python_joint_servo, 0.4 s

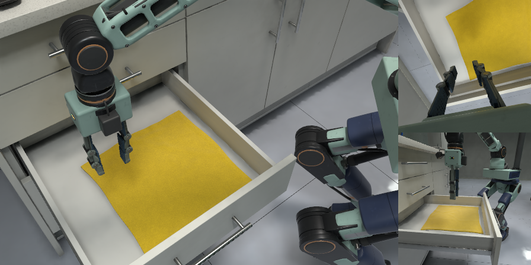R joints -2 60 34 61 -32 66 -97, 654 200 676, 4 1 -100, -75 -66 -3, 45. Torso joints 130. Camera 417 641 1302, 9 -65 -76, -99 -13 0
arm.servo_j([-0.031, 1.042, 0.589, 1.062, -0.564, 1.146, -1.698])
arm.gripper.move(0.045)
torso.move(0.130)

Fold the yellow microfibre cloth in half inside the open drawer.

arm.servo_j([-0.050, 1.150, 0.596, 0.851, -0.563, 1.268, -1.844])
